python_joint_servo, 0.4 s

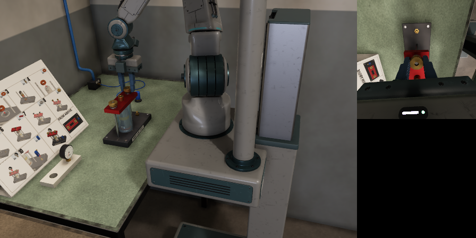R joints -108 -25 -124 131 -34 38 96, 394 -145 163, 1 0 -100, -100 -6 -1, 27. Torso joints 554. Base. Camera -163 836 671, 30 -81 -50, -94 -32 -5
arm.servo_j([-1.891, -0.438, -2.171, 2.294, -0.598, 0.664, 1.670])
arm.gripper.move(0.027)
torso.move(0.554)
base.move(0.000, 0.000, 0.000)

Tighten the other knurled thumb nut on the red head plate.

arm.servo_j([-1.985, -0.391, -2.290, 2.298, -0.500, 0.626, 2.460])
arm.gripper.move(0.021)
base.move(0.000, 0.000, 0.001)
